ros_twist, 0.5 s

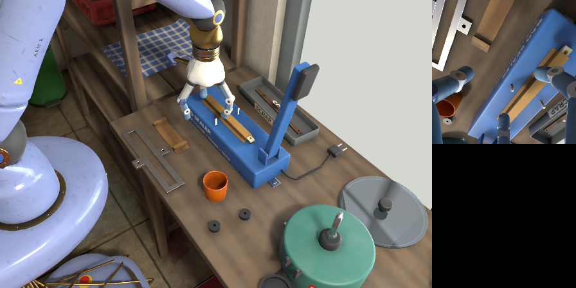R 506 11 922, -4 1 -100, 100 1 -4, 88, tips 0 -52 146, 45 26 147, -44 26 147. Base. Camera 112 -604 1562, 39 56 -73, 82 -57 0

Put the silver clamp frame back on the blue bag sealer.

twist: {linear: {x: -0.236, y: 0.041, z: -0.037}, angular: {x: 0.00, y: -0.05, z: 0.08}}
gripper: {position: 0.132}
thumb: {thumb_x: 0.000, thumb_y: -0.029, thumb_z: 0.000}
index: {index_x: 0.024, index_y: 0.013, index_z: 0.001}
middle: {middle_x: -0.025, middle_y: 0.015, middle_z: 0.000}
cmd_vel: {linear: {x: 0.000, y: 0.000}, angular: {z: 0.000}}
